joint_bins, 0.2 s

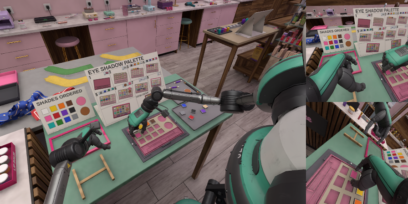R joints 27 34 -35 93 62 -65 -35, 477 -120 32, 0 0 -100, 47 88 0, 18, tips 15 23 125, 15 69 125, 7 43 70, -10 41 63, -21 40 57. L joints 65 40 -81 84 -90 34 -156, 539 31 107, -20 -53 -82, -94 35 0, 45, tips 15 -6 124, 15 -87 126, 6 -44 74, -10 -40 66, -22 -39 59. Torso joints 381. Base. Camera 171 262 658, 39 -65 -66, -85 -53 3

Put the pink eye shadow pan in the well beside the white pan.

129 131 130 133 129 125 131 49 128 128 128 128 128 128 128 128 128 128 128 128 128 128 128 128 128 128 128 128 128 128 118 128 128 128 128 128 128 128 128 128 128 128 128 128 128 128 128 128 128 128
